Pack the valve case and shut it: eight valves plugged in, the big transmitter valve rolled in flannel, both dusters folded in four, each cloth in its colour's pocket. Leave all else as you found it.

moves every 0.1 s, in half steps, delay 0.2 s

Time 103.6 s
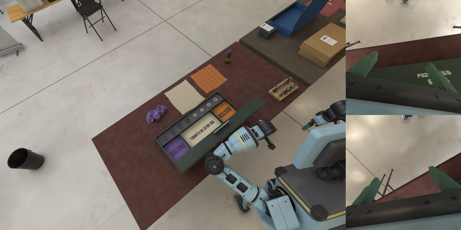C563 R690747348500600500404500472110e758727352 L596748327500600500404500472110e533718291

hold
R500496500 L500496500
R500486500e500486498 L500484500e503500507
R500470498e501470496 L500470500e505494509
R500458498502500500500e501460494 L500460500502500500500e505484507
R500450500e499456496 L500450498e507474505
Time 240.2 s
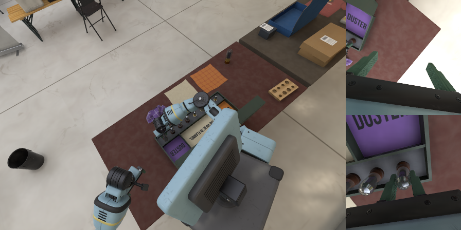C563 R457791355500600500421500439029e525705375 L437711267500600500447500415110e421690199

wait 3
R500506500
R500502500
R500498500
R500494500
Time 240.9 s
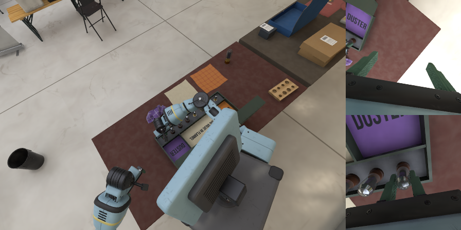C563 R457792355500600500421500439029e524705375 L436711267500600500447500415110e421690199

hold
hold
hold
hold
R500494500500500500521
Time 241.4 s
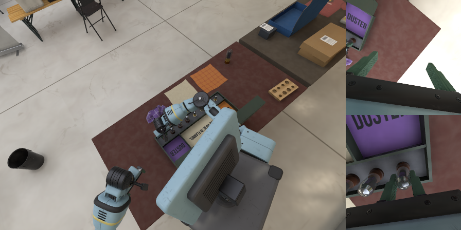C563 R457792355500600500421500439029e525705375 L436710267500600500447500415110e421689199

hold
hold
hold
hold
hold
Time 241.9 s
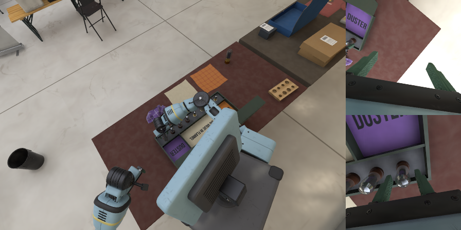C563 R457790355500600500421500439050e525705375 L437710267500600500447500415110e421689199

hold
R500480498
R500454498e505468505
R500426502
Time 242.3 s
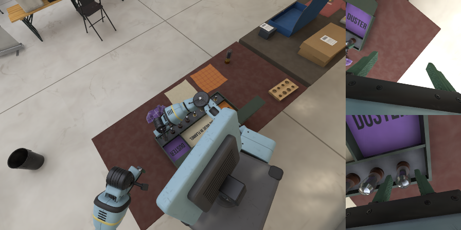C563 R457791355500600500421500439050e525705375 L436711267500600500447500415110e421690199

R502412500500498500511
R508404499504494503500
R517406497507488505521
R525406494509486508500
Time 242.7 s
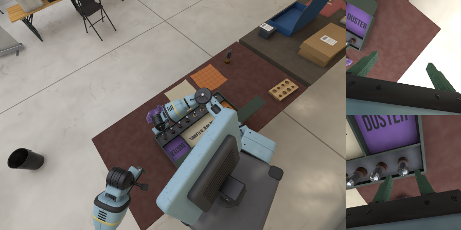C563 R457776355499600500421500439050e527696377 L436711267500600500447500415110e421689199

R532408493507486505530e542446513
R538410492507488505500e545446512
R539410495507488505522e549450511
R537410496509488508500e551456509
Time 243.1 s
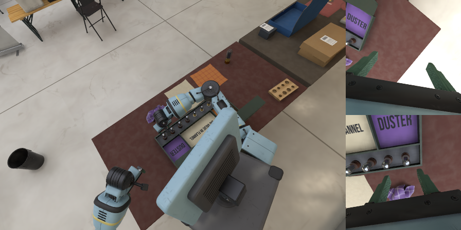C563 R462756354494600505427499432067e535685380 L436711267500600500447500415110e421690199

R535408498508486510509e552460507
R535412498510486512500e554462505
R533410500510486512508
R532406502510484512500
